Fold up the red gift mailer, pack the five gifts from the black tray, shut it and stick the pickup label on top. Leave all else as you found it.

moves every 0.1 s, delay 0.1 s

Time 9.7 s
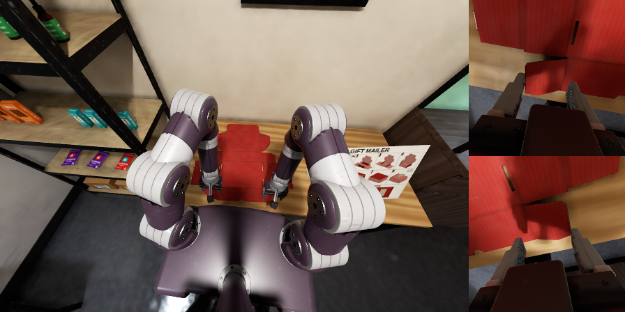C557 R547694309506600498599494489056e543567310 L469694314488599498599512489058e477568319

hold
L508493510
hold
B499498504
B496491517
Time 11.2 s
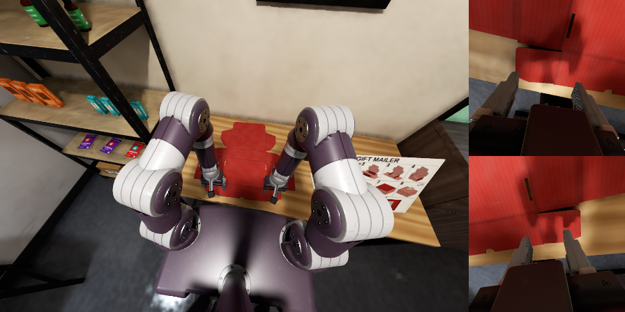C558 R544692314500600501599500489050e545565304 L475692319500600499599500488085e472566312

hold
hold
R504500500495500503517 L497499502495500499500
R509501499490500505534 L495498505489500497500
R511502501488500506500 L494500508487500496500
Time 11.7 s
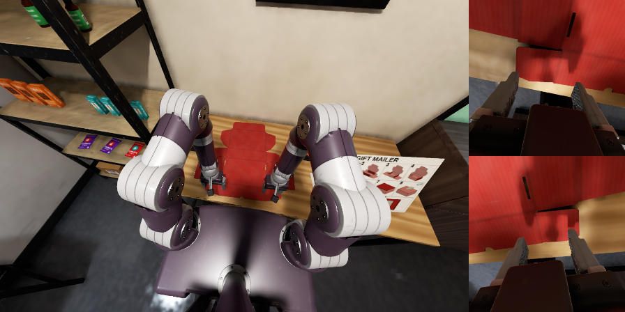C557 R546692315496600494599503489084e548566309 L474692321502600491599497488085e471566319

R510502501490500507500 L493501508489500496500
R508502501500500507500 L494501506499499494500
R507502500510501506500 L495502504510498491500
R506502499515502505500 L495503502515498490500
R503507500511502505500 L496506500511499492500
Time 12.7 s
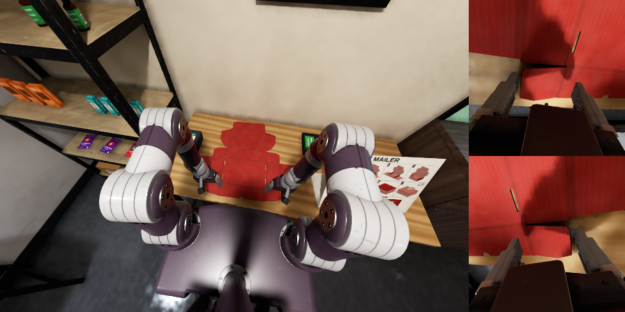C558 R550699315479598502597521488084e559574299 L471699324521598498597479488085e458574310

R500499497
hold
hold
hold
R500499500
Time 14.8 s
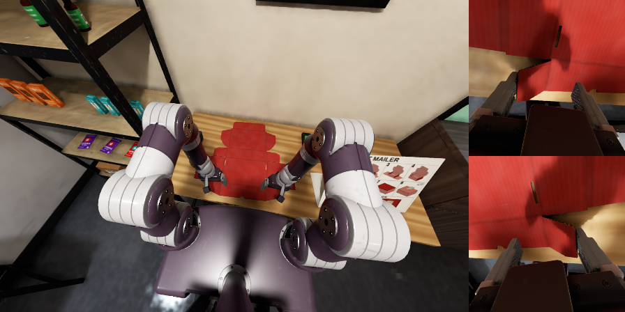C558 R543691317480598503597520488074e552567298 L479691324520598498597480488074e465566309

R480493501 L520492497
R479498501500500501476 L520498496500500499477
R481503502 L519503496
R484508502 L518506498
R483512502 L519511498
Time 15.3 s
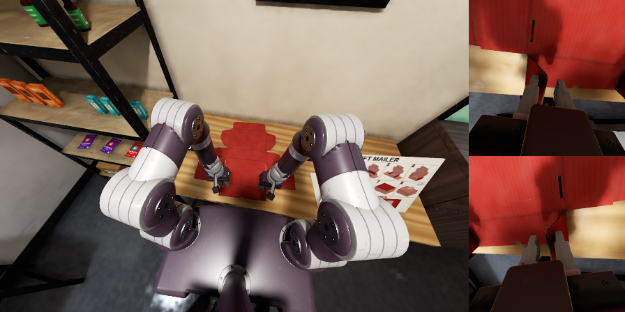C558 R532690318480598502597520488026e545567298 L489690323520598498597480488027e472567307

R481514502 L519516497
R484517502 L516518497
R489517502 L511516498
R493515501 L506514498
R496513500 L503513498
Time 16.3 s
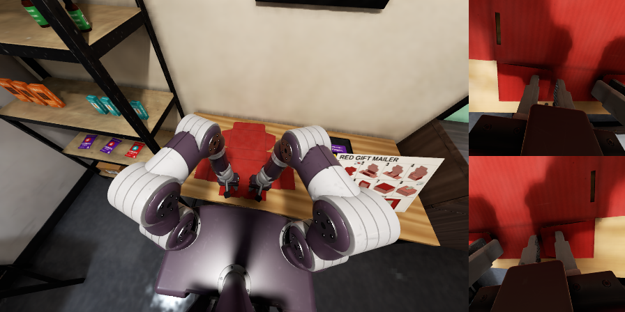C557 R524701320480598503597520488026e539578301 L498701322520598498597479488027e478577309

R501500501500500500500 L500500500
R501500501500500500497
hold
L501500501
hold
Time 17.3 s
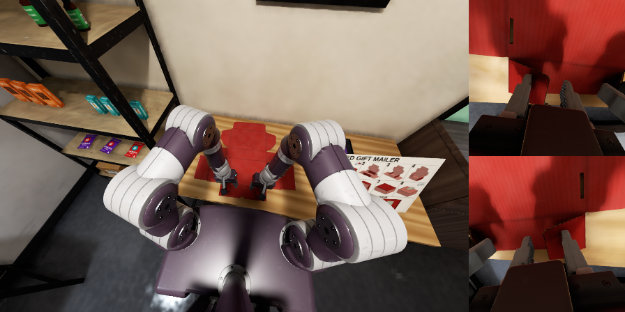C558 R529688319479598504597521488059e545563297 L492688324521598499597479488060e471563306

R527473526499500498500 L478476532500501504500
R527489543499500496505 L484493548500500505505
R527499553499500495500 L489503556500500505500
R526502555499500495506 L490505558500500505505
R526502554499500495500 L491504557501499505500
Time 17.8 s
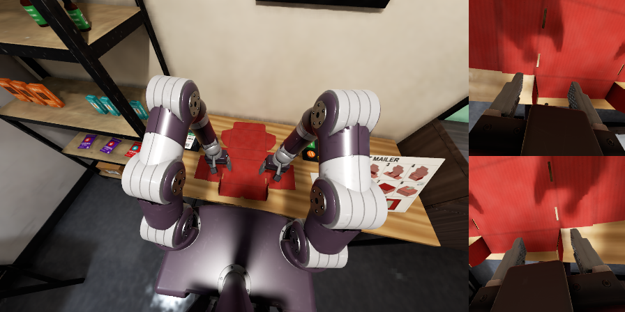C558 R542678335483599502598517488071e551558306 L484680342516599499598484487072e468559317

R525503551500500495505 L491503556502499505506
R526504551501500494500 L492503556502500505500
R525509550500500495500 L492507555501500505500
R518526539500501496500 L493524543
R510543524 L495540526501500502500
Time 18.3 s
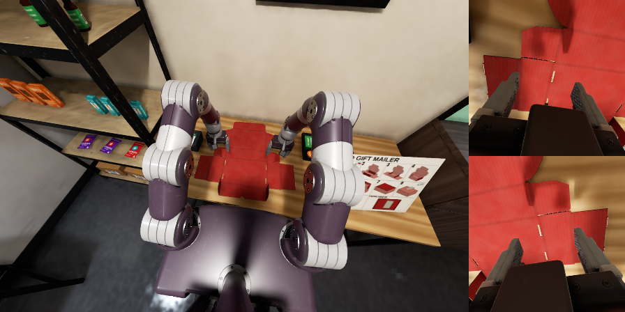C558 R555681363491600500599509488082e556570320 L479683373508600499599492487083e467571331

R505545510501500498500 L496542510
R502537501502500499505 L498535500502500501504
R500520497 L499519497
L500506498
R500500499500500500497 L500500499501500500497
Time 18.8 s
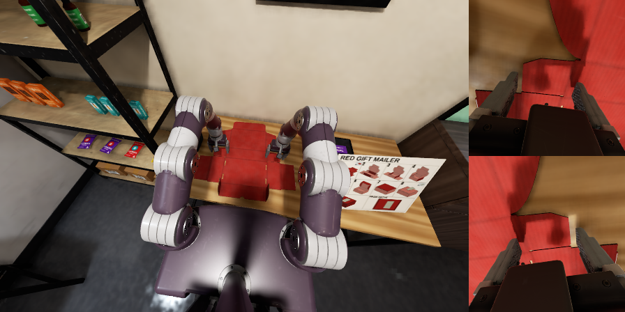C558 R558701369494600501599506488087e557587327 L477701379506600500599494487087e468587338

hold
hold
hold
hold
hold
hold
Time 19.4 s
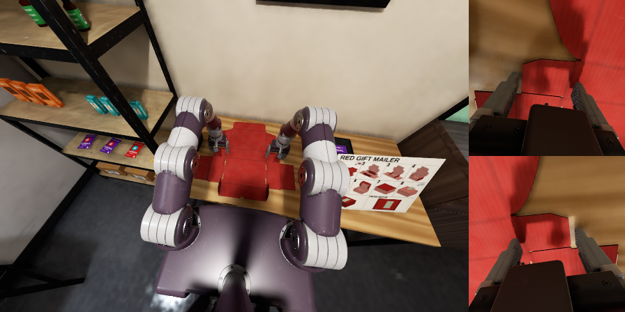C558 R558701369494600501599506488084e557587328 L477701379506600500599494487084e468587338

R500499498
L499499498
hold
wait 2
R500504500 L501503500
R501508500 L502507500499499500500
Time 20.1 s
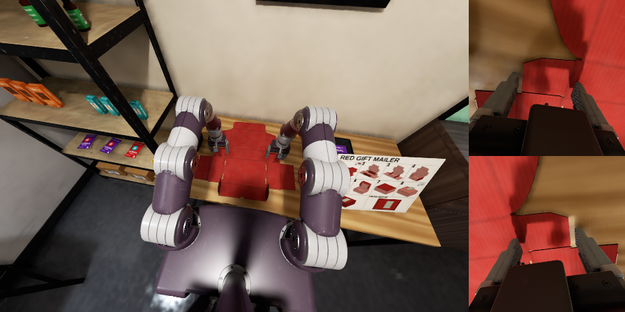C558 R558701369494600501599506488084e557588328 L477701379506600500599494487084e468588339

R501508500500500499500 L502507500
R499505500 L502505500
R496502499 L504502499
R493502499 L506501499
R494501499 L505500499
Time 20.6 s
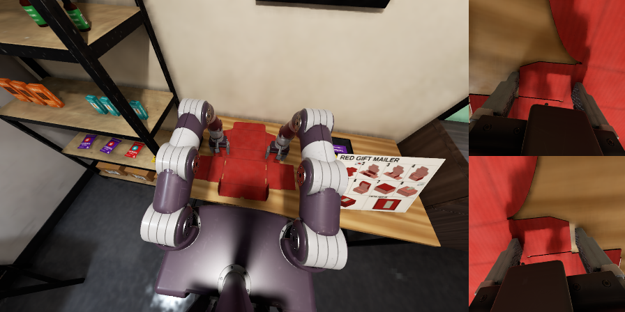C558 R558704370495600501599505488085e557590329 L478704380505600499599495488085e469590340

R496499499 L502499499
R496496499 L502496499
R496493500 L502493498
R497491500 L503490498
R498491500 L503491498
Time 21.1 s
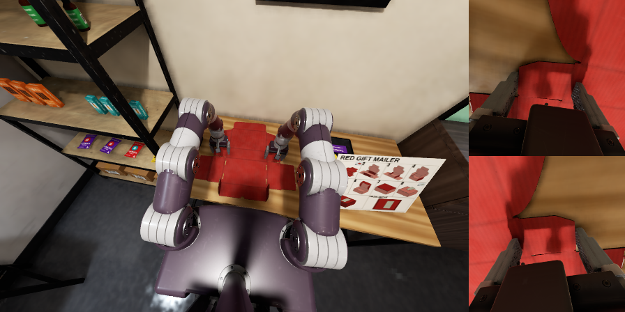C558 R556702369496600501599505488085e556588328 L479702379505600499599495488085e469588338

R502497499 L499497499
R505503499 L495503500
R504508499 L495507500
R501508499 L499508499
R497504499 L502505498
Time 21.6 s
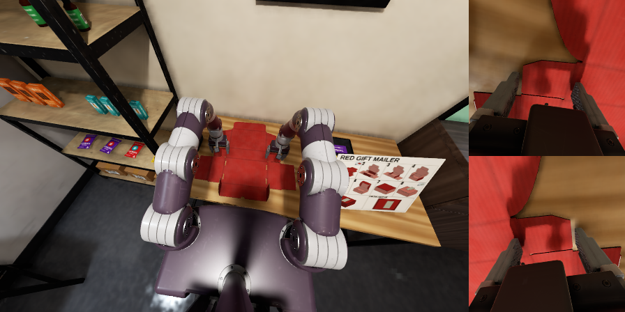C558 R558704369495600501599505488084e557590328 L477703379506600499599494488084e468590339

R495501499 L505501498
R494501499 L505500498
R494499499 L504499499
R494495499 L504495499
R493489500 L505489498
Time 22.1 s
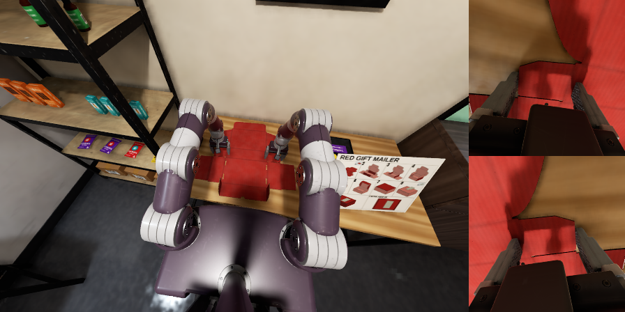C558 R556704370496600501599505488086e556590329 L479704379505600499599495488086e469590339

R491483500 L508483497
R489480500 L512479497
R484479501501500502506 L517478497500500498507
R479479502501500503490 L521479496500500497490
R475484502 L524485496500501496500
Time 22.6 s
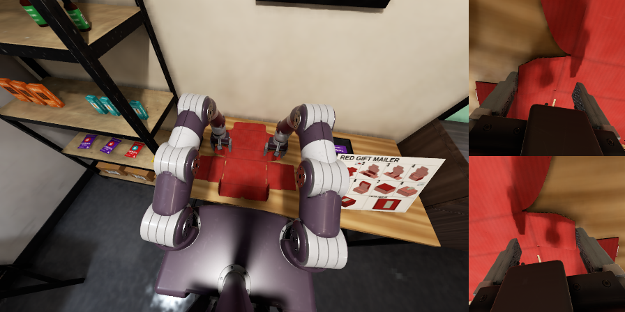C558 R554695370498600501599503488087e553583327 L481694379503600500599497488088e471583337

R473493502500500505470 L526494495499501495468
R473502502 L527502495
R472514503500500507474 L529514495498500493475
R476519502500500513500 L524519496497500487500
R481523501501500519500 L518522497496501482500
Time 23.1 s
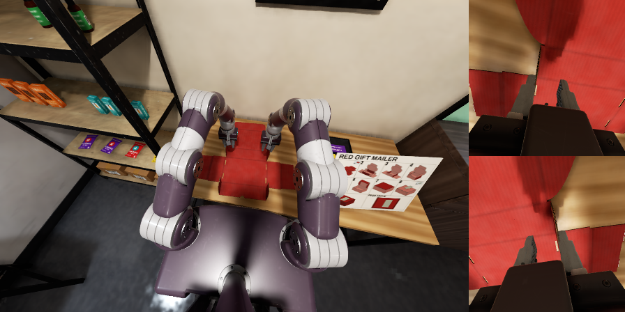C557 R543685374497600502599503488025e547578327 L493685381503600501599497488026e477578336

R483528501501500515500 L515526497497501486500
R483533501 L515531497
R485529504 L516526502
R489515503 L513516499
R492512498 L508513495
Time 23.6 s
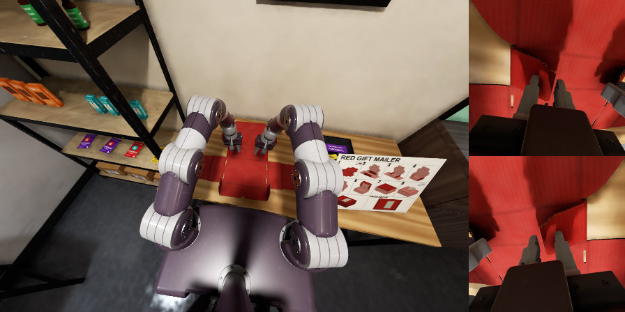C558 R533696372480598501597520488026e546585326 L502696376520598497597480488027e478586335

R495509497 L504511495
R497508499 L502508498
R499507500 L501505500
L500504500
hold
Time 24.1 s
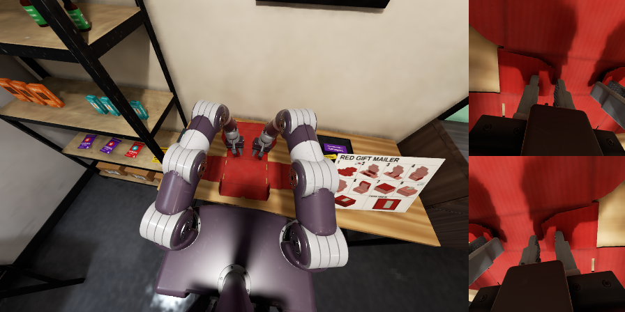C558 R530701373480598503597521488026e545590329 L505701377520598498597479488027e480590337

R500501499 L500500499
R502495499500500500508 L498493500500500500508
R511475497500500498500 L489473502500500501500
R522455494500500496527 L479455502501500504533
R530450489499500492500 L467452496502500509500
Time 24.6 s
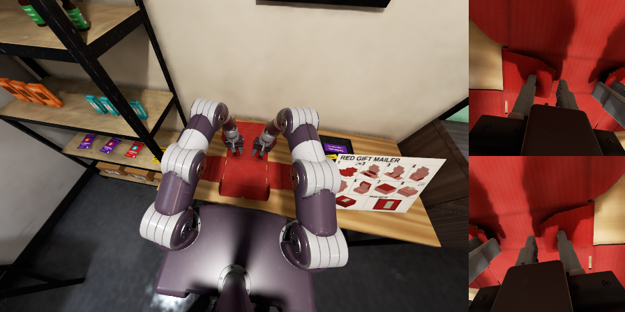C558 R532697372481598502597519488033e546586326 L503697376520598497597480488034e478586335

R535458483498500488507 L459460489501500512508
R540476473499500490500 L453478482500499509500
R542493463499500495507 L450495475500500504506
R542502458 L448503473500500502500
R543504457499500500507 L448503473499500501507
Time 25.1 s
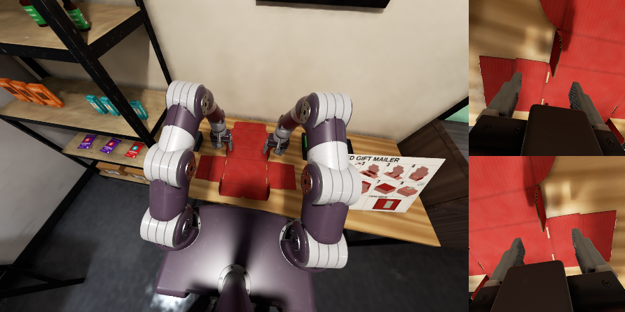C558 R552680361494600502599506488075e553568318 L481681370507600500599493488075e469568328

R543505458 L449503472499500501500
R541508460499500499500 L452507471
R532524470 L464524478e478511508
R522540481 L477540486e485526519
R511544492 L488543494e492532522
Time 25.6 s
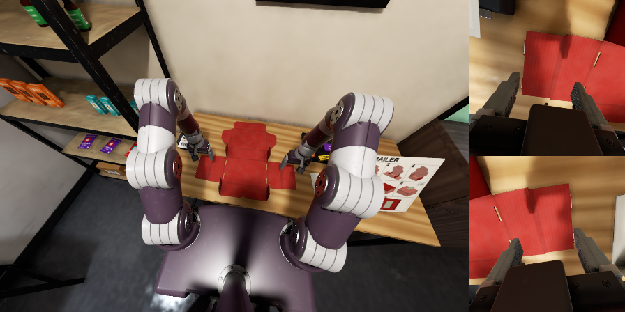C557 R574689341494600502599507488082e570570315 L455689356507600500599493488082e452570330

R503537498500500499505 L495536498500500501505
R500520498 L498520498
R500506497500500499497 L499506497
hold
L500499499501500500505
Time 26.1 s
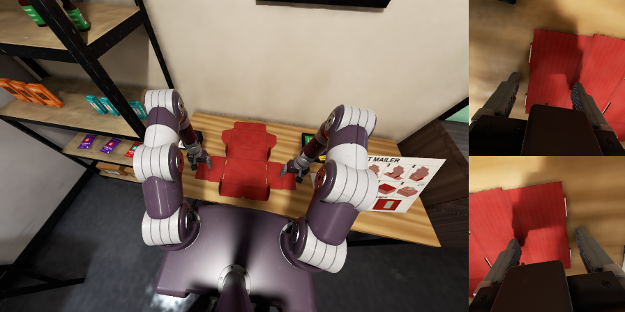C558 R576702339495600501599506488084e572578318 L453702354506600499599494488088e451578334

L500500500500500500497
hold
hold
hold
R498501500 L503501500
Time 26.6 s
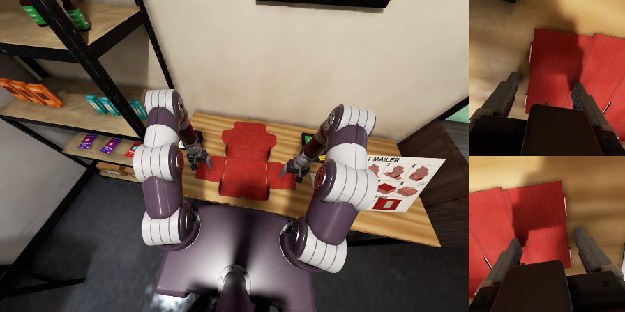C558 R576702340495600501599505488084e572578318 L453702355506600499599494488084e451578334

R497504502501500501500 L506504501
R497505502 L505505500
R497505500 L504504499
R495503499 L505502498
R493501499 L506501498
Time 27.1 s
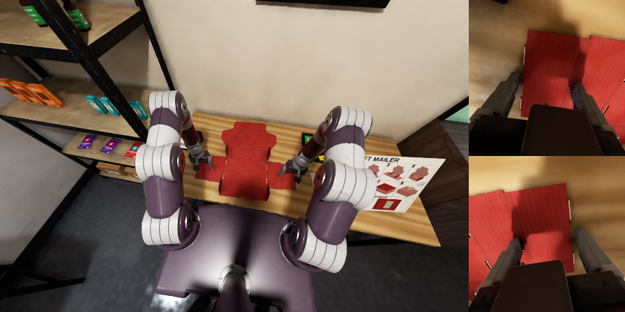C558 R574704341494600502599506488085e571580319 L455704355506600499599494488085e453580335

R493500500 L505499499
R496499501 L503498500
R499496501 L502495500
R499493500 L502491499
R498490499 L501490499
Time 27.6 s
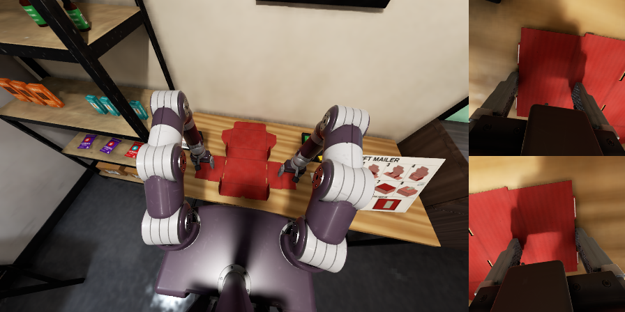C558 R573703341495600501599506488085e570579319 L457703355505600499599495488085e454578334

R498491499 L501491499
R502497499 L497497499
R506503499 L493504500
R506507500 L495508500
R502509500 L499509500
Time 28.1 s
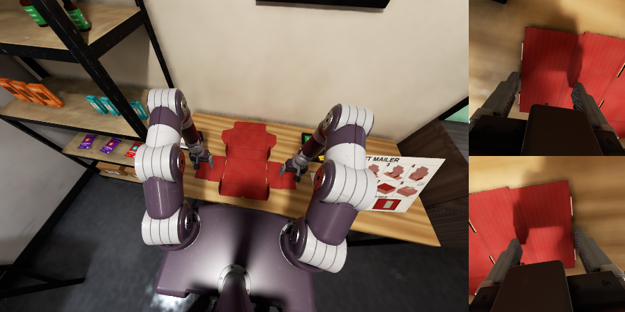C558 R574702341494600501599506488084e571578318 L456701355506600499599494488084e453578334

R497506499 L503505500501500500500
R494501499 L505501499
R494500499 L506500499
R494499499 L505498499
R495494500 L504493499
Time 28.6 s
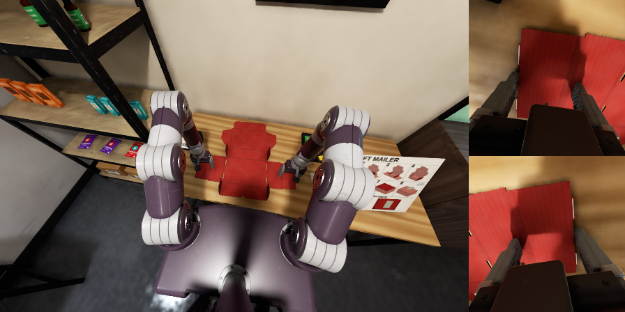C558 R573704341495600501599506488085e570580320 L457704355505600500599495488086e454580335

R494488499 L504488497
R492482499 L507482496
R489479500500500501500 L510478496
R485480501 L514478496
R481481501 L517481496
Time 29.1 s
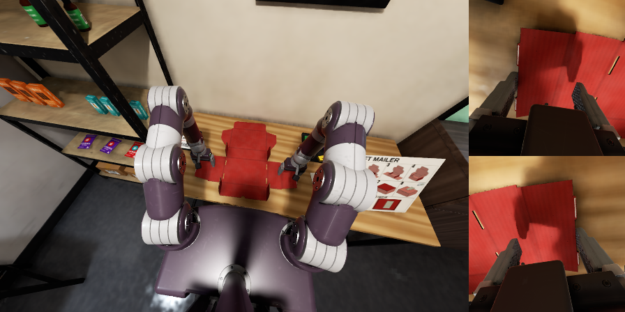C558 R571697341496600501599505488086e567574317 L459697355504600500599496488087e456573332

R477481503 L521482496
R474482503 L524482496
R478487503 L520485497
R488490502 L510489498
R511491498 L486488502
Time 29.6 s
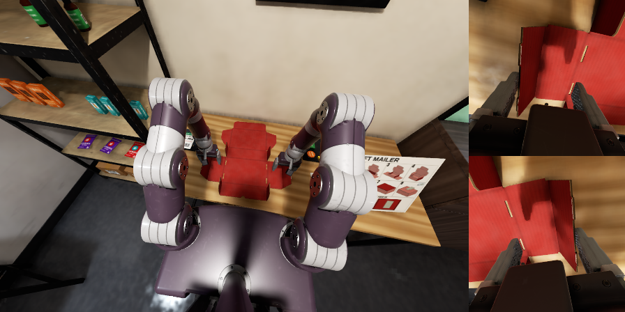C558 R561687342495600501599505488084e559565314 L469686353505600500599495488085e463564325

R529489495 L468484505500502499500
R524480492500496501500e515485489 L484479503502510498500e485494495
R509473491500491500504 L510478498504520496505
R495481489500484499500 L525485495505528495500
R486493487501477499500 L528495494506532495497
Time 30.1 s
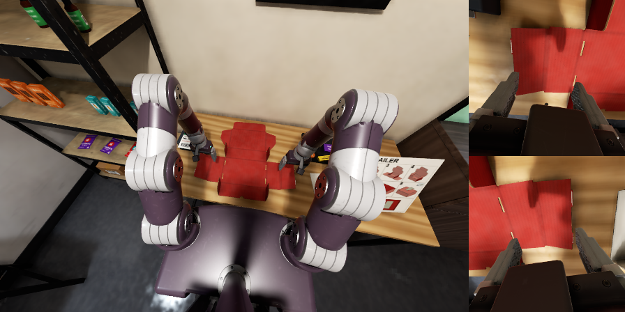C558 R568679339494600501600506497088e563559307 L465678354510599502594492467089e459559320

R483499487501474499500 L529499494506533494500
R484500486500474499500 L529499495506534494500
R484500485500473499500 L529499495506534494500
R484500484501473499500 L530498494506534494500
R484500485501474499500 L531498493507534493500
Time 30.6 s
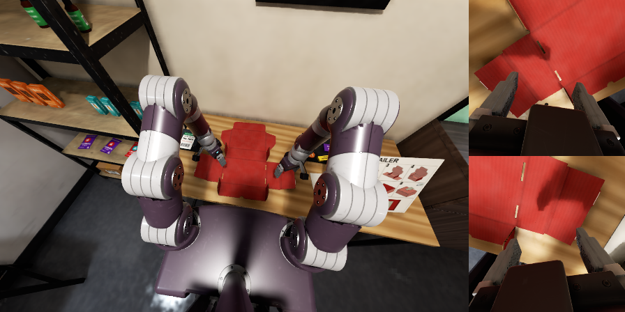C558 R560678332496600500589503545088e557556304 L481678352521598503556490417087e464560317

R483500485500474499504 L533500491507534493503
R483500485500474499500 L534502491506533494500
R484500486501474500500 L536506492506532494500
R484499486501474500500 L542515491505525495500
R484500486500474499500 L548523490503515496500
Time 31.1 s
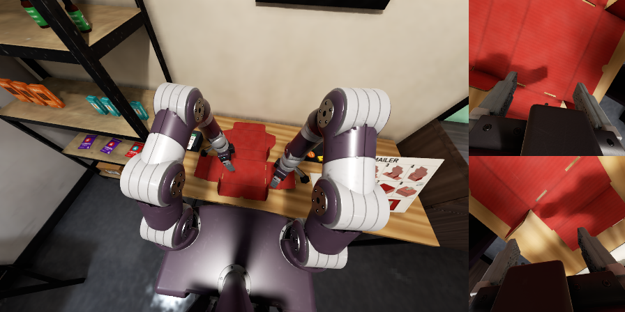C558 R552679325498600500560501580092e552555303 L498679348531595498502498400090e470564317

R484502486500473499500 L550528492501507498500
R484505486501475499500e493501498 L548530495e535528509
R487517488501481500500 L546531495e534529507
R492528491500487500500e491523521 L541529494e529529501
R496520495500493500500 L525517496e518518499
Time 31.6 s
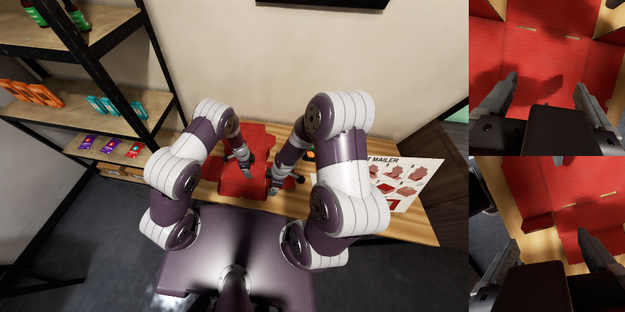C558 R544682318500600501518499598092e545557302 L523694345533594495487500401090e488578321

L509504499e506504501
R499499499
hold
hold
hold
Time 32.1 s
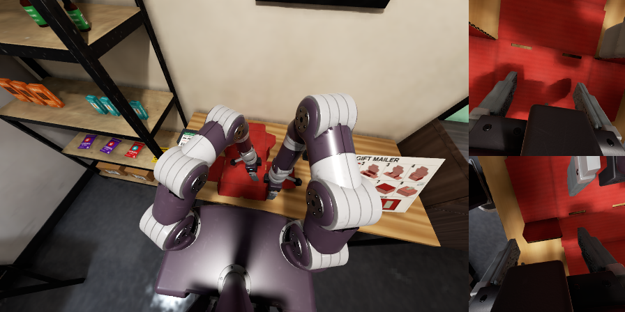C558 R543687317500600501512499599092e544561306 L530698344534594496488500401090e493582321

hold
R500500500
L499500500
R499499500
hold
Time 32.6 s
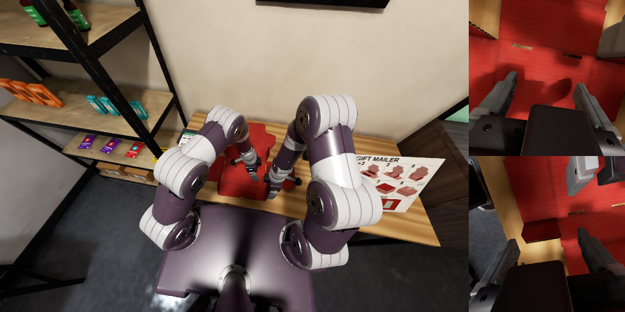C558 R543687317500600501512499599092e544561306 L530698344534594496488500401090e493582321

L500499499
Re500500505
hold
hold
R498510498 L496506497
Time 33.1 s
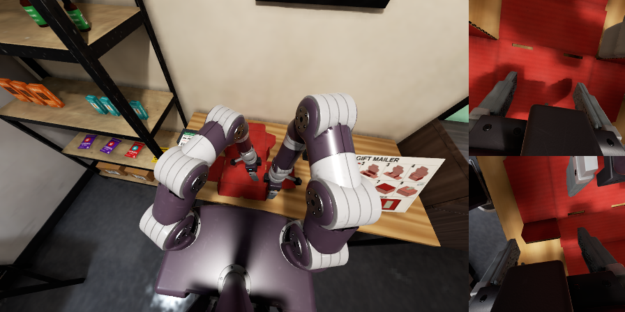C558 R543687317500600501512499599092e544561306 L530698344534594496488500401090e493582321

R497519497 L494512494
R498517498 L496512496
R500511500500500500500 L499509498
R500505503 L500506499
R500500507 L501507499
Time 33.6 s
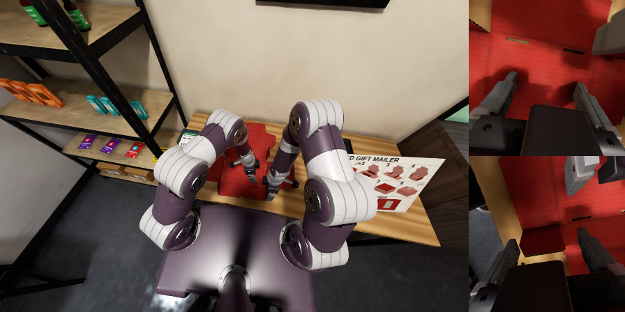C558 R542694317500600500512500599092e543568310 L529703343534594496488500401090e493586321

R501496509
R502492509
R502488512
R502487515
R501488518
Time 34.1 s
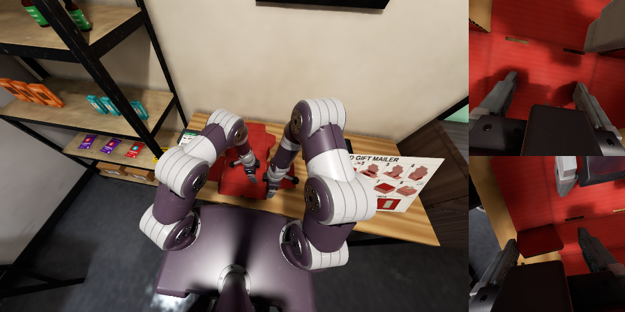C557 R543692321500600499512501599093e544566311 L529703344534594496488500401090e493586322

R502489521
R503491523
R503493524
R503496525
R503499526
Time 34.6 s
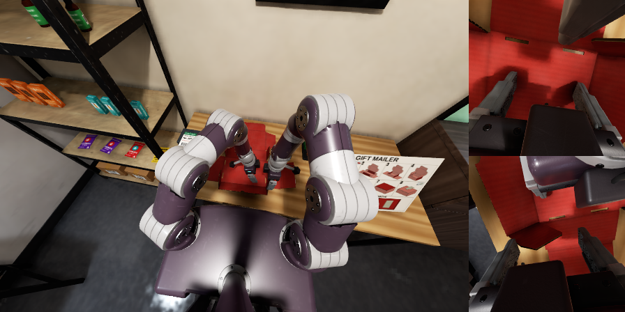C557 R544686331500600498512502599093e546563310 L529703344534594496488500401090e493586322

R502502524
R501504521
R502506518
R503506515
R502506512
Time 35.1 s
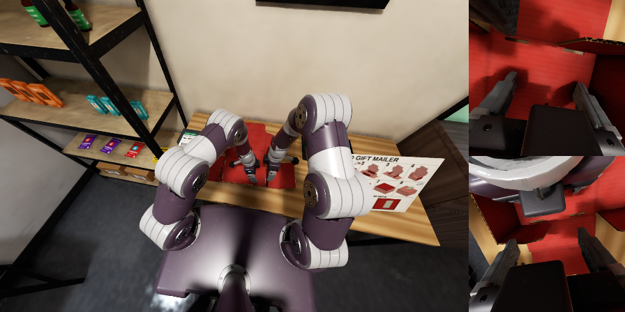C557 R544686341500600498512502599092e547565313 L529703344534594496488500401090e493586322

R501506509 L499504499
R501505505 L494487501
L488467503
L486453503
L484453498500500500497
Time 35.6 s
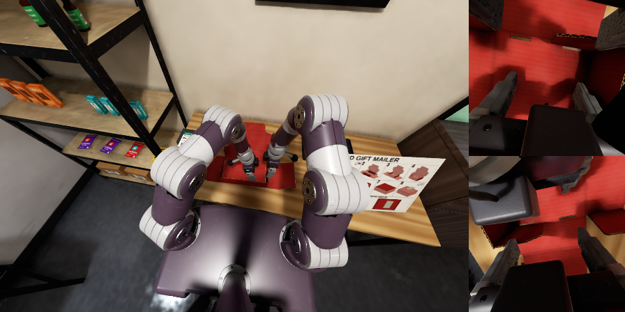C558 R545687344500600499512501599092e546567313 L525694344534594496488500401090e488575318

L486462487500500500507
L489475476
L498499473
L507522476
L512537484
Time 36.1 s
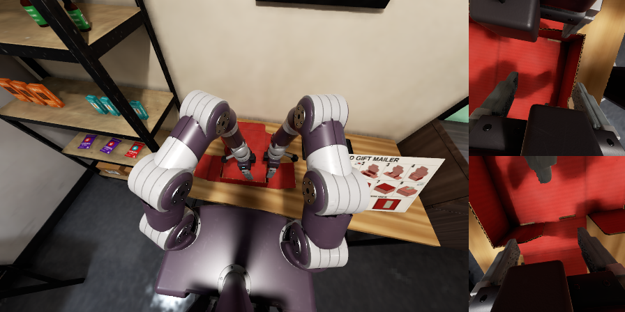C557 R545687344500600500512501599092e547567314 L521683336534594497488501401087e486568312

L513541492500501500503
L512536500
L510527505500500500494
L506518505
L502511503
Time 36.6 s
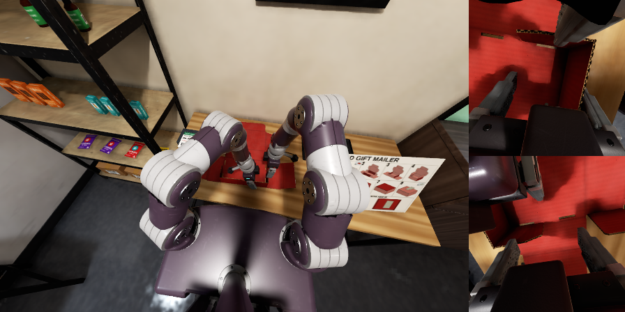C558 R545687344500600499512501599092e546567314 L527701334534594495487500401084e492582314

L500506501
L500507501
hold
hold
R502486512
